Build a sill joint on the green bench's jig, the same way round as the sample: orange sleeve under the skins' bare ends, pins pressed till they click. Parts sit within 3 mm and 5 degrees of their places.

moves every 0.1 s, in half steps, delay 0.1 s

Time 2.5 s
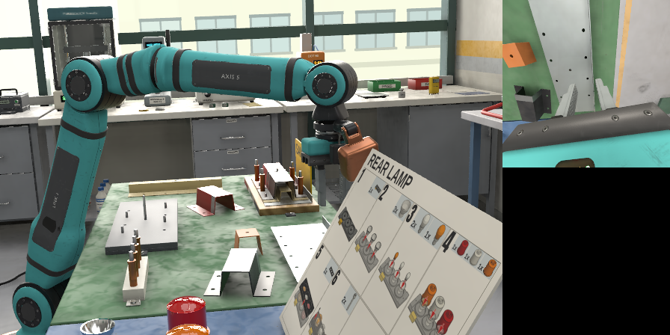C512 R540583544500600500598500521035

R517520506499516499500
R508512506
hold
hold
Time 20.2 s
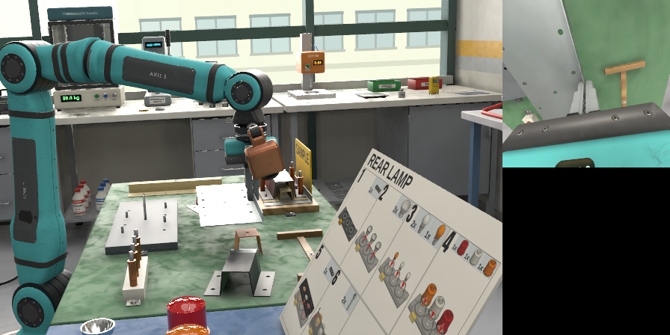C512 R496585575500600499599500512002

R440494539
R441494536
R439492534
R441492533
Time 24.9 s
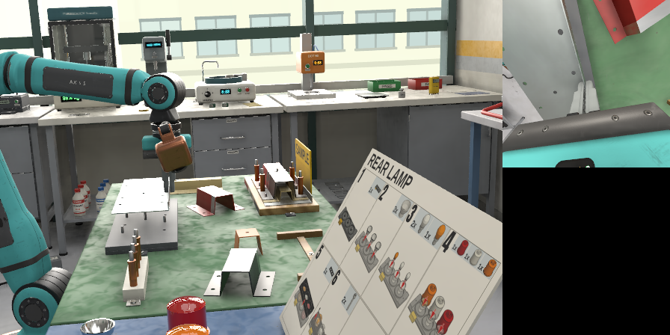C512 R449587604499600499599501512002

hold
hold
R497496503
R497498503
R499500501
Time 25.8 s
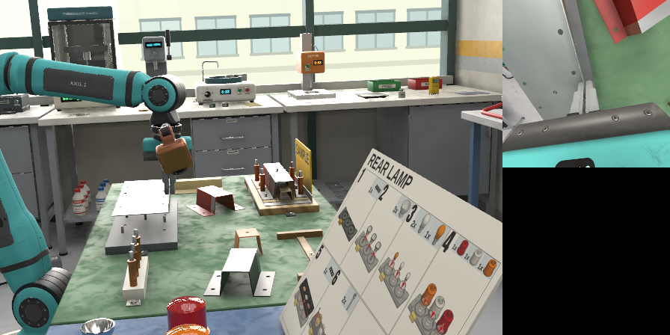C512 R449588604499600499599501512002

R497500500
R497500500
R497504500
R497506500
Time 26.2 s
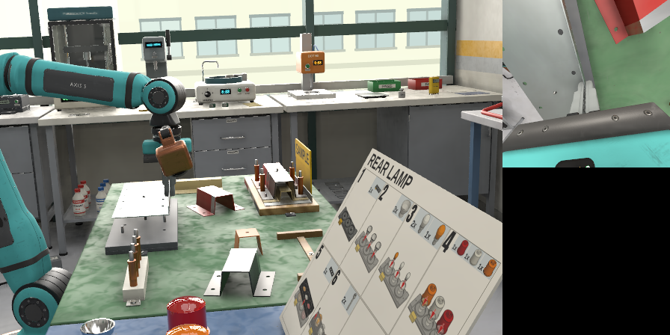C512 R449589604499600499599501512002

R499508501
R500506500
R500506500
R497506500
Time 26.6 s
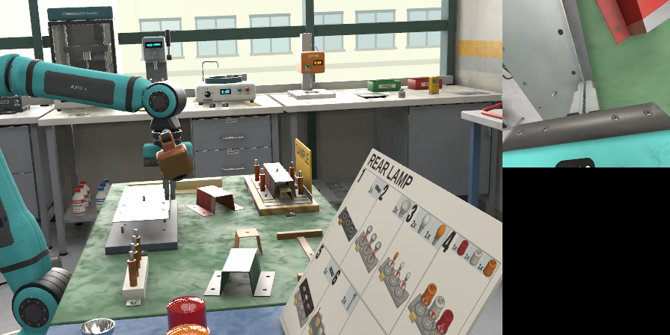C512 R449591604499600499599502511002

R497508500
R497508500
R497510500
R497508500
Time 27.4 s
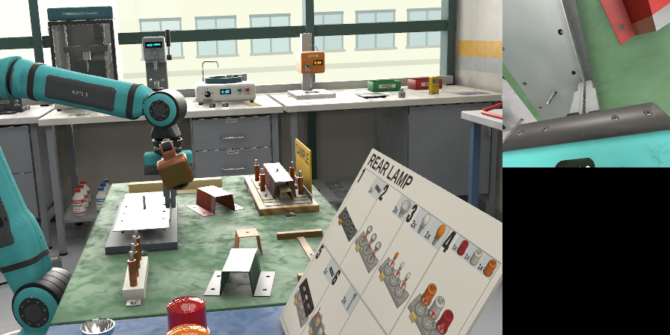C512 R449596604499600499599501511002

R497504503500498503500
R497502503
R496500501
R497500500
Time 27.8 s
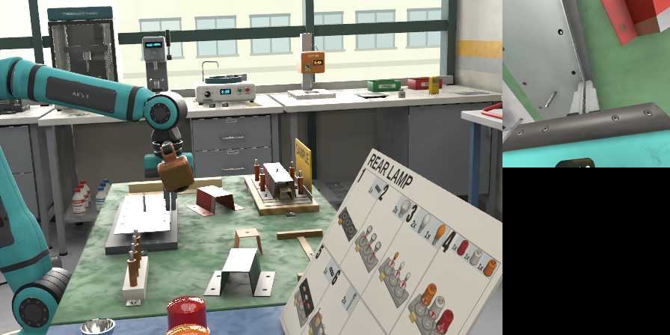C512 R449598605499600499599501512002

R497500500
R499502499
hold
R497500500
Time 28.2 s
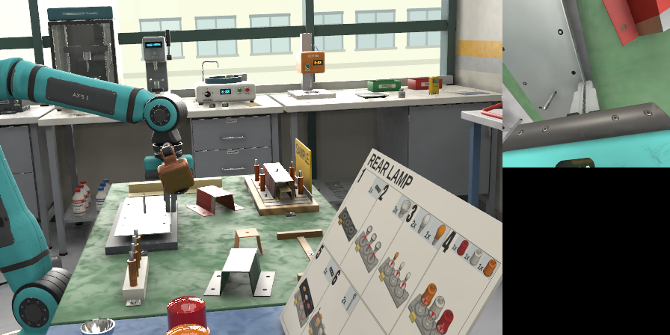C512 R449599604499600499599501512002

hold
R497500500
R497500500
R499502501
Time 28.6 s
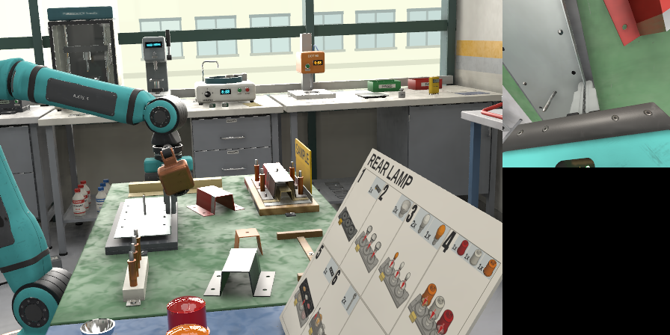C512 R449600604499600499599501512002

R499502501
R499502501
R497502500
hold
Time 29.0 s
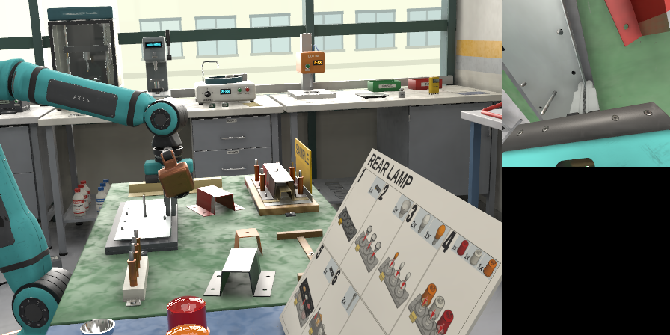C512 R449601605499600499599501512002

R496498498
R497498500
R497500500
hold
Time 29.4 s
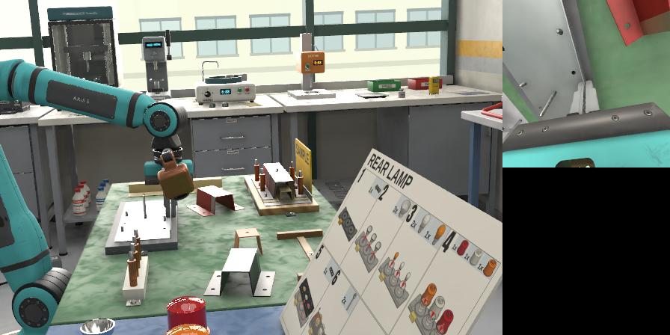C512 R449602604499600499599501512002

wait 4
R499494501
hold
hold
R497494500
hold
hold
R499494501
hold
hold
R497498500500500500514
hold
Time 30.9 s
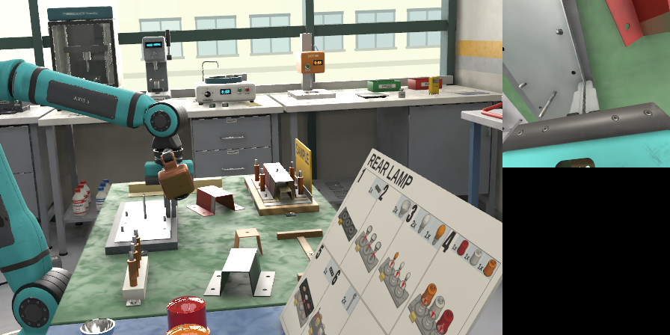C512 R449602605499600499599501512014

hold
hold
hold
R500502500
hold
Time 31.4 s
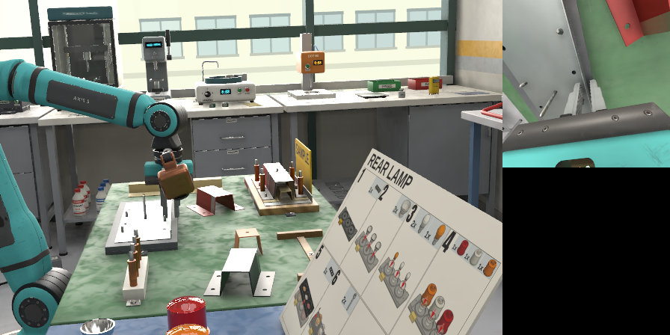C512 R449602605499600499599501512016

hold
hold
R499496501
R499488501
R499472501
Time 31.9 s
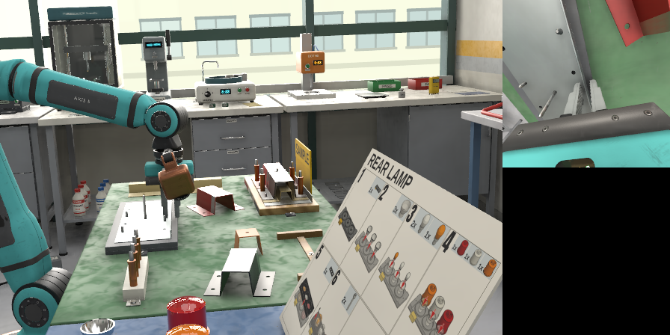C512 R449602605498600499599502512016

R496458501
R497442503
R497430508499496499503
R496430525499484499500
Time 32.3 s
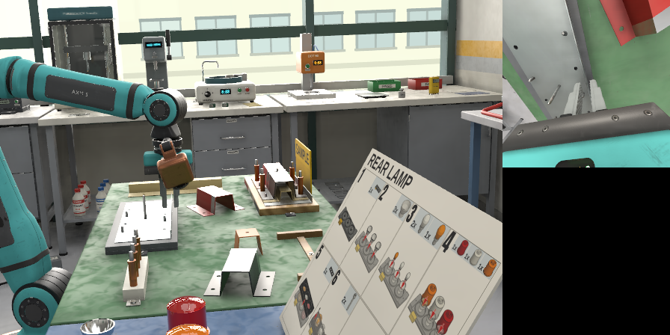C512 R449593605499600499599501513018

R496438542500470500505
R493458558501462501500
R495476568503460500504
R494488573501460499500
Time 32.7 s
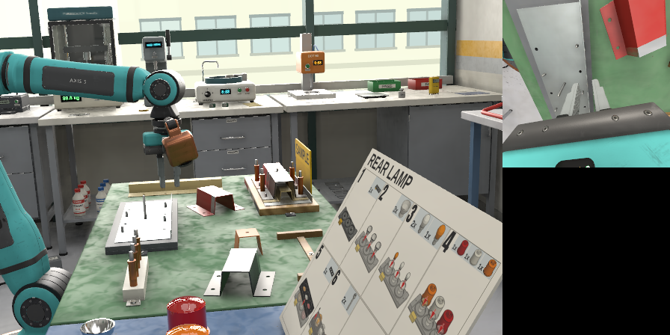C512 R448584614499600499595501533027

R493494578501460499505
R491498579501460499500
R490500580503460500504
R490502580503460500500
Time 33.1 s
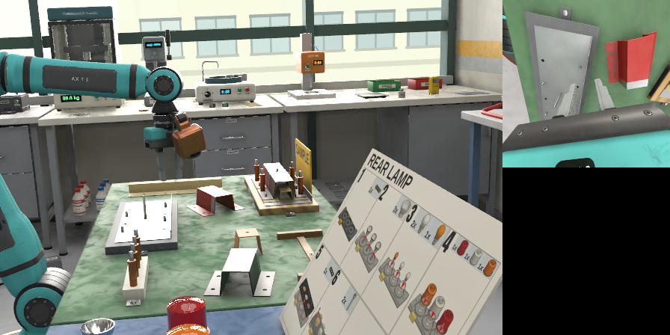C512 R447584628500600498584501555036

R490504580503460500504
R492502583501460499500
R495498583501460499504
R497498585503460500500
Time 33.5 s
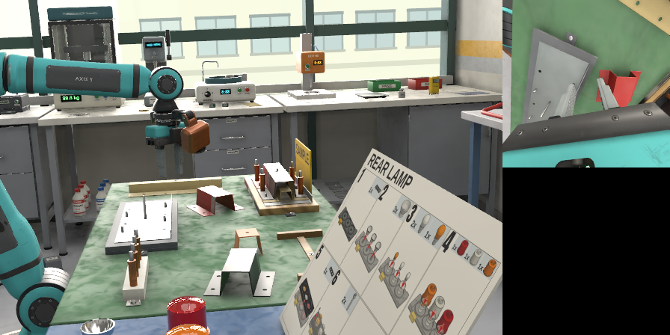C512 R446584642500600498568501574044

R495500583501460501504
R494502582501460501500
R493500580503460500504
R491500582503460500500
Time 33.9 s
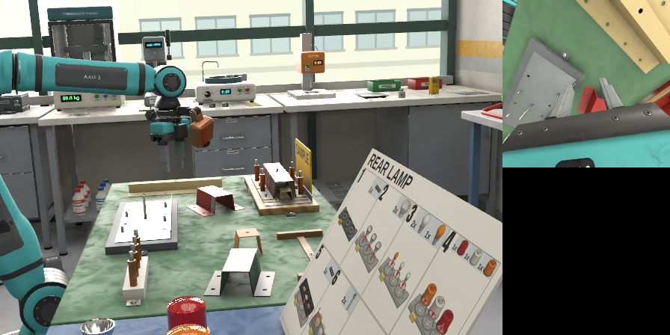C512 R445584657500600499547501588052

R491502582503460500504
R491504582503460500500
R493504580503460500500
R491502582501460499500
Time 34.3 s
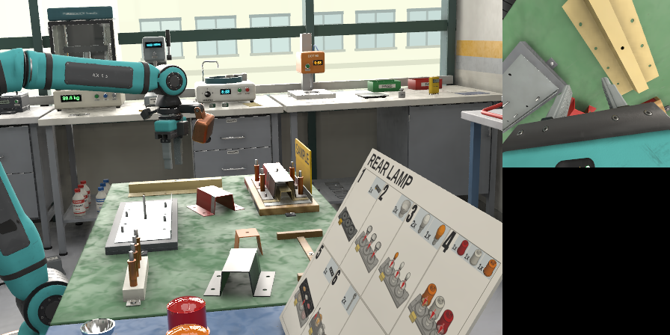C512 R443585671500600499524501597056

R491502582501460499500
R490510580501460501500
R489520576501462501500
R493536563501470501500
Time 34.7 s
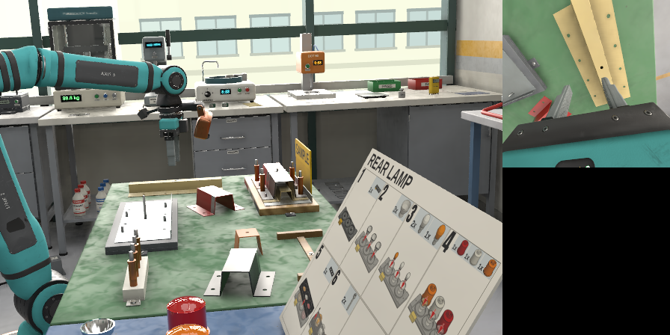C512 R442587685500600499499501600056

R495552548503480500500
R499566528503490500500
R497572514
R498566504
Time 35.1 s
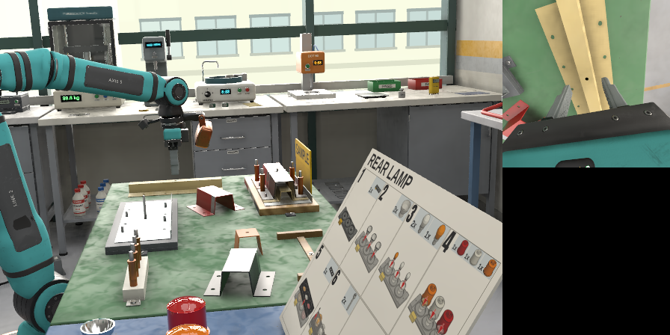C512 R442597692500600500490500600056

R497556500
R499538499
R499524499
hold
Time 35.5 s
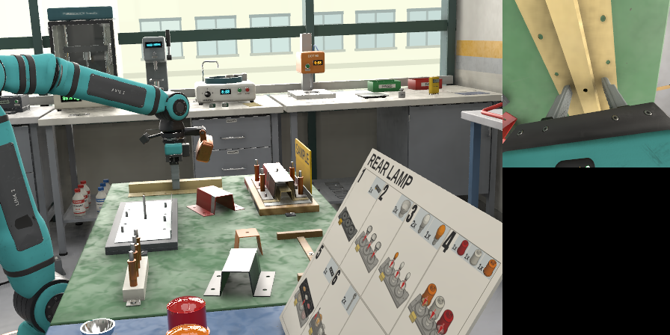C512 R442606692500600500490500600056

hold
hold
hold
R499498499500500500460
R499498499500500500460
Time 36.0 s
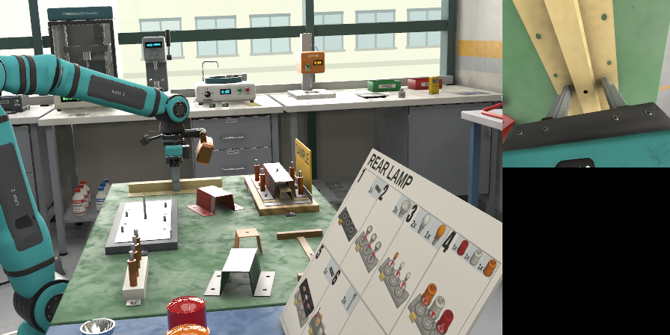C512 R442606691500600500490500600041

R499498499500500500460
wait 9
R497496500
R497494500
R497490500
R499488499
R497484497
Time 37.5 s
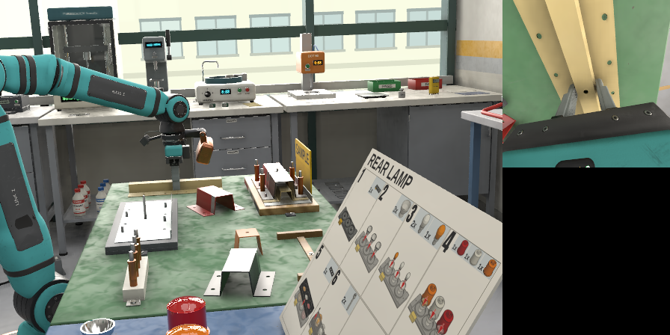C512 R442606691500600500490500600034

R497484497
R496482498
R496482498
R499478499
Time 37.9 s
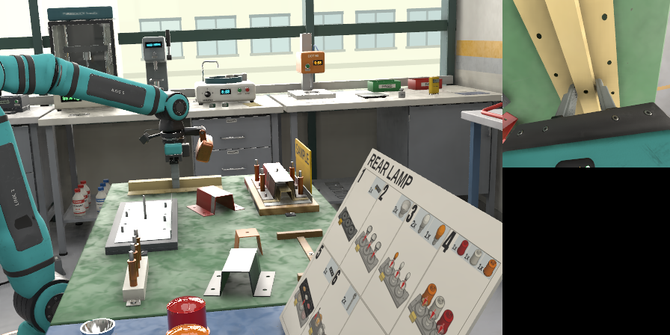C512 R441604691500600500490500600034

R499480499
R499484499
R497488500
hold
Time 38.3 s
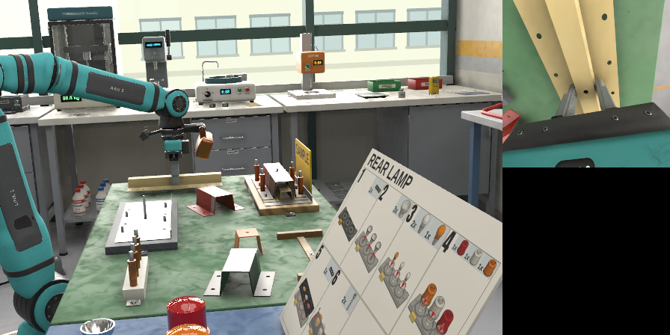C512 R441602691500600500490500600034

hold
R499494499
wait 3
R497490500
R497482500
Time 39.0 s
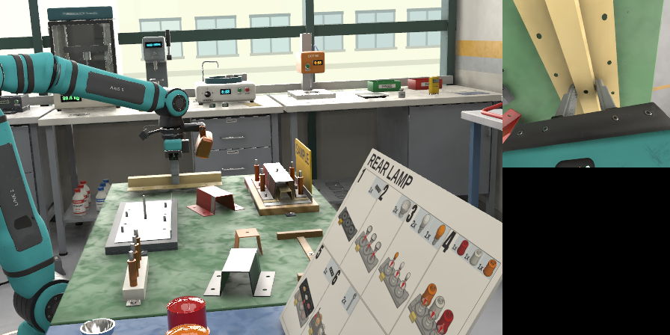C512 R441602691500600500490500600034

R497472500
R499464499
R499452499500502500500
R499442496500506500500
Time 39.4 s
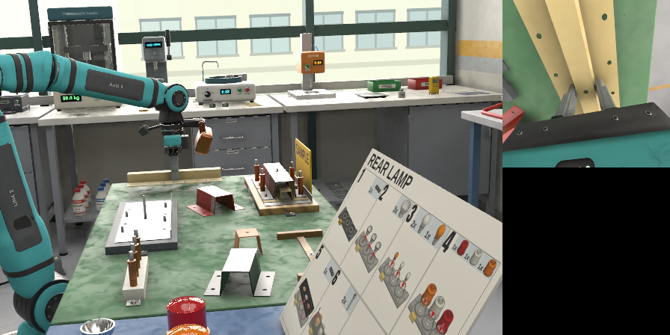C512 R441597691500600500491500600034

R496436490500516500500
R498434483499526499500
R497440470499532499500
R496448457500534500500
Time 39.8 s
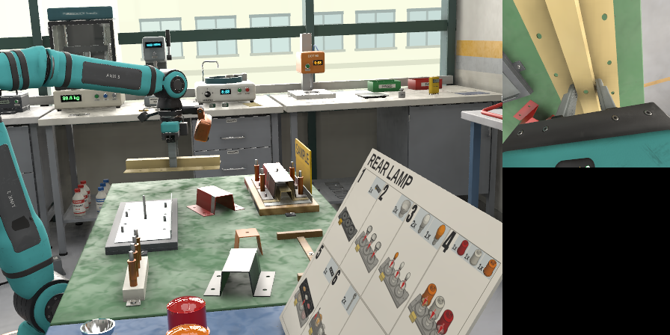C512 R441586689500600500504500600034

R491464446500534500500
R487476439500534500500
R487488436499536499500
R491492435500536500500
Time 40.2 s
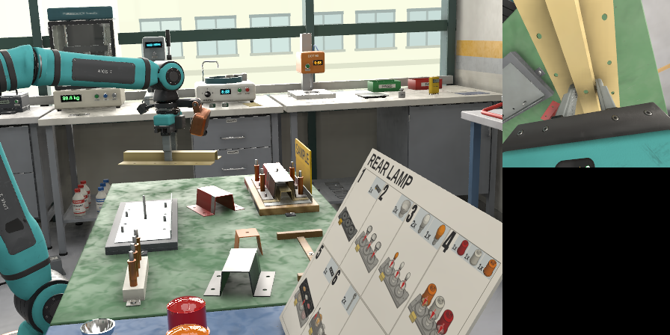C512 R440582678500600500526500597034

R493494436500534500500
R493494436500534500500
R491494437499534499500
R490494436499536499500
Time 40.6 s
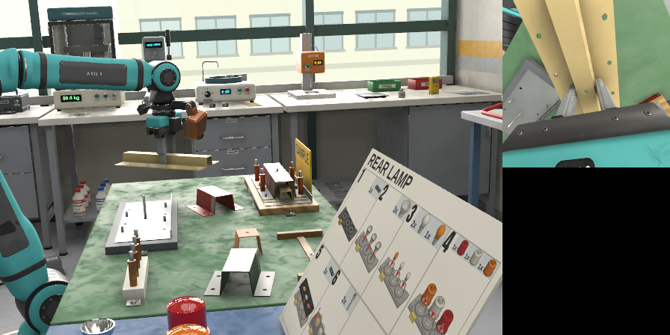C512 R439582667500600500547499588034

R490494436499536499500
R491494437500534500500
R492494439500534500500
R494494440500534500500
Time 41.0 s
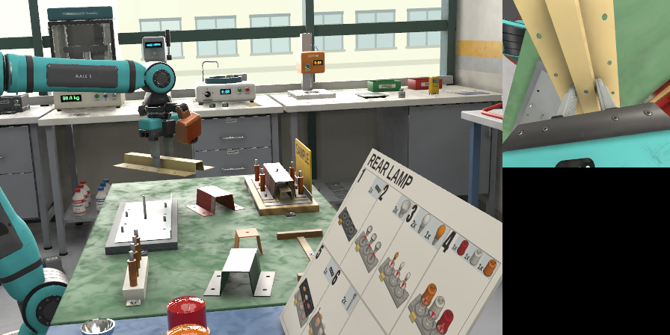C512 R438582656501600501565499576034

R494496440499536499500
R494496437499534499500
R494496437497534500500
R495496436499534501500
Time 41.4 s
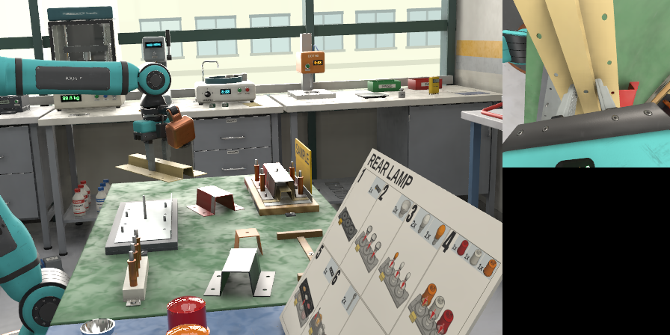C512 R437582645501600500580499560034

R495494436500536500500
R495492436500536500500
R495492436499536499500
R495494436497534500500
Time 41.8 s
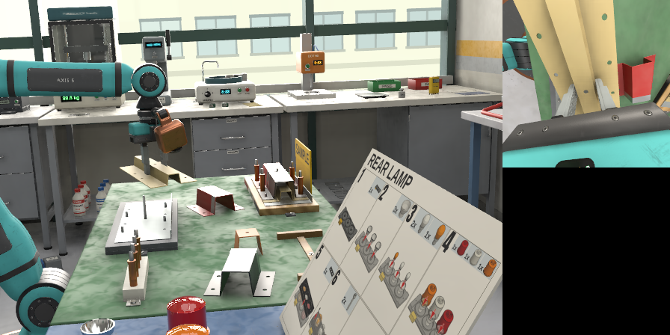C512 R436582633501600501591499541034

R494496435497534500500
R493496436500534500500
R494496435500534500500
R494494435500530500500
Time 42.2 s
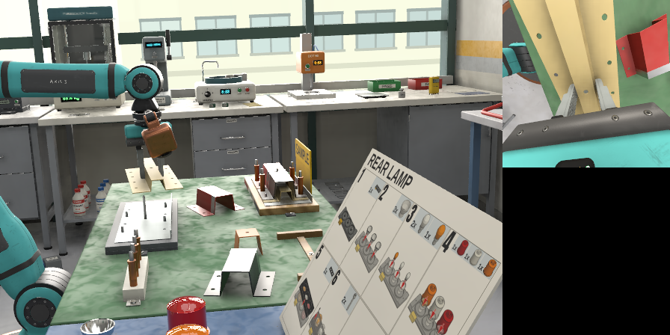C512 R436582622501600501598499520034

R494494435497520500500
R493492436
R493494436
R492498439
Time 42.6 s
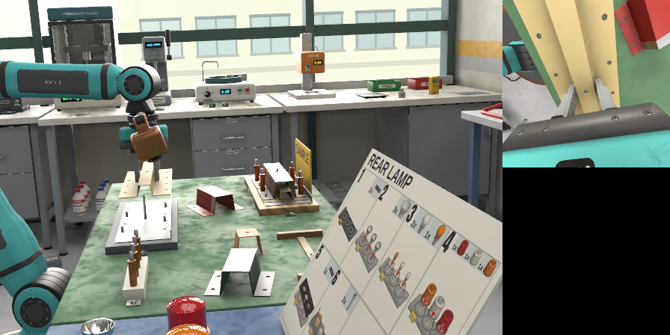C512 R435582610501600500599499511034

R492514447
R494530462
R497538479
R499536490
